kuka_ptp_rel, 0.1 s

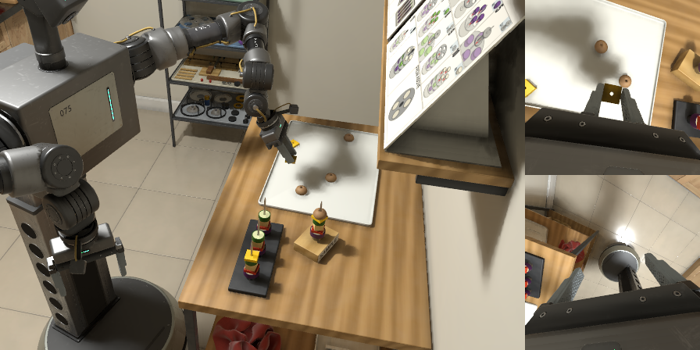R joints 131 47 -119 133 -73 21 -153, 402 -309 224, 0 0 -100, -57 -82 0, 110. L joints 105 62 -117 127 -66 -36 -15, 507 414 108, 53 14 -84, 26 -96 1, 31. Torso joints 780. Base. Camera 1005 -741 1053, -35 69 -63, 88 48 3

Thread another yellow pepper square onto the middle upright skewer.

R: PTP_REL {A1 0.01, A2 -0.04, A3 0.03, A4 0.07, A5 0.02, A6 -0.01, A7 0.11}
L: PTP_REL {A1 1.72, A2 -4.80, A3 -1.20, A4 0.91, A5 -1.63, A6 0.99, A7 6.30}
L: GRIP(0.1)
